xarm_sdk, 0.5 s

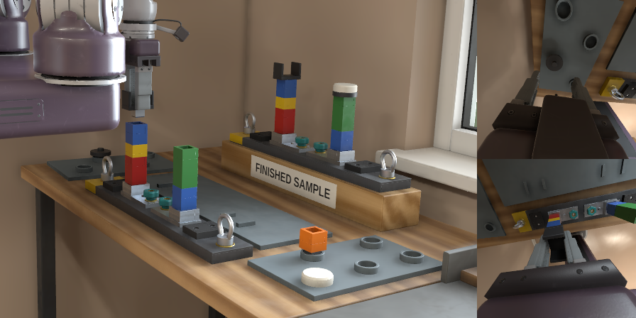R 307 111 210, 0 -1 -100, -2 -100 1, 32. L 393 466 128, -1 -2 -100, -9 -100 2, 66. Base. Camera -398 -1258 448, 56 80 -22, 83 -56 4
right.set_servo_cartesian([306.9, 110.9, 210.0, 179.4, -0.1, -1.0])
right.set_gripper_position(286)
left.set_servo_cartesian([392.8, 466.2, 128.3, 179.1, 0.2, -5.2])
left.set_gripper_position(595)
base.move(0.0, 0.0, 0.0)

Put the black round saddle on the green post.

right.set_servo_cartesian([305.8, 115.8, 209.0, 179.7, -0.1, -1.0])
right.set_gripper_position(0)
left.set_servo_cartesian([393.5, 472.2, 68.0, 179.8, -0.1, -5.2])
base.move(0.1, -0.1, 0.0)
